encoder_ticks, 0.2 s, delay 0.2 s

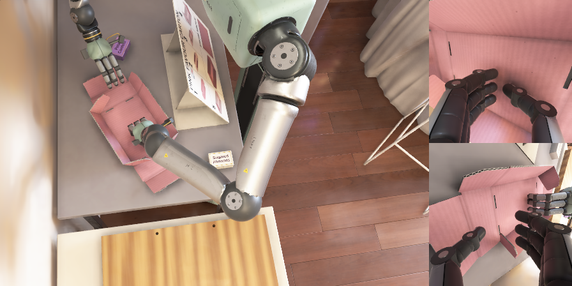R joints 48 63 -73 105 -51 17 30, 429 -169 75, -6 71 -71, -6 70 71, 45, tips 0 -32 145, 23 31 147, 0 30 147, -23 31 147. L joints 57 44 -91 111 -44 -17 58, 418 40 24, 7 -50 -86, -11 85 -51, 7, tips 0 12 143, 23 -13 147, 0 -12 146, -23 -13 146. Torso joints 814. Base. Camera 534 605 1285, -24 -31 -92, -89 45 8
2597,2763,1216,3239,1468,2239,2388,45,0,-32,145,23,31,147,0,30,147,-23,31,147,2702,2551,1007,3315,1547,1852,2711,7,0,12,143,23,-13,147,0,-12,146,-23,-13,146,814,0,0,2048

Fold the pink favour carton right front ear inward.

2452,2929,1216,3416,1643,2168,2438,44,0,-31,145,23,31,147,0,30,147,-23,31,147,2697,2551,1003,3306,1548,1851,2704,32,0,37,149,23,-13,146,0,-13,147,-23,-13,146,814,0,0,2048
